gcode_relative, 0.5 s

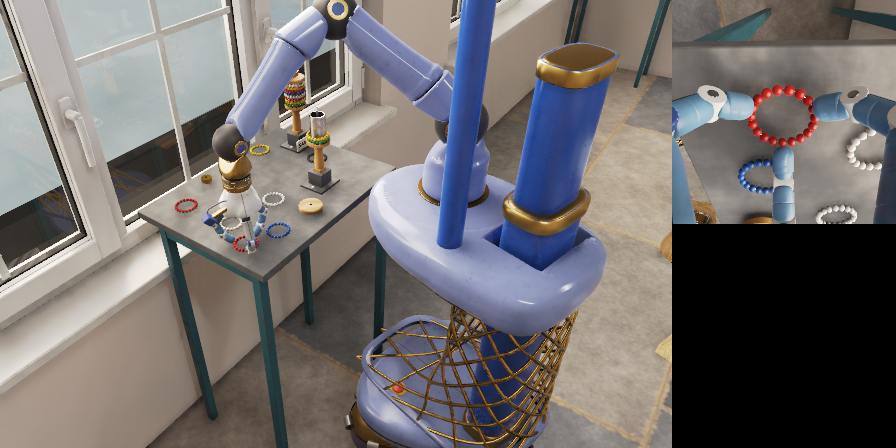R 297 415 815, 0 0 -100, 96 -29 0, 48, tips 0 -33 136, 27 16 136, -28 15 136. Base. Camera -609 891 1609, 62 -51 -60, -64 -76 -2

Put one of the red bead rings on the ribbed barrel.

G91 G1 X0.7 Y-2.5 Z24.8 A0.0 B0.0 C0.0 S33.2
